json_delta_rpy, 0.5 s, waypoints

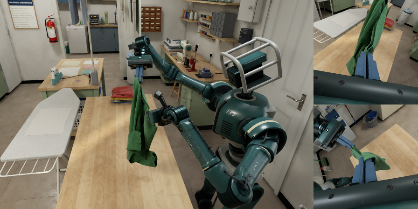R 529 -98 1431, 17 70 -69, 92 -37 -16, 2. L 497 40 1327, 36 -84 -41, -92 -39 -1, 2. Base. Camera 622 845 1790, -17 -87 -46, -98 18 2

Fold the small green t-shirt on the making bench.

{"right": {"position": {"x": -11.1, "y": -33.6, "z": -30.0}, "rotation": {"roll": -1.6, "pitch": -5.3, "yaw": 11.3}, "grip": 0.00}, "left": {"position": {"x": 3.0, "y": 45.2, "z": 30.0}, "rotation": {"roll": 10.3, "pitch": 4.3, "yaw": -10.1}, "grip": 0.00}, "base": {"forward": 0.0, "left": 0.1, "turn_left": 0.0}}
